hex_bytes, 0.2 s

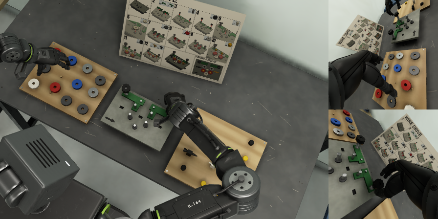R 117 1282 495, 0 100 0, -14 0 99, 38, tips 12 14 104, 20 64 105, 5 65 105, -9 34 55, -18 33 50. L -282 1252 614, 0 100 0, -95 0 -30, 81, tips 13 10 103, 18 -89 104, 3 -90 105, -11 -90 102, -24 -88 86. Base. Camera 1396, 7 93 36, 100 -8 0

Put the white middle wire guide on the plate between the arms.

7F87FF800800800800878800800800800800800800800800800800800800800800800800800800800800000800800800800800800800800800800800800800800800800800800
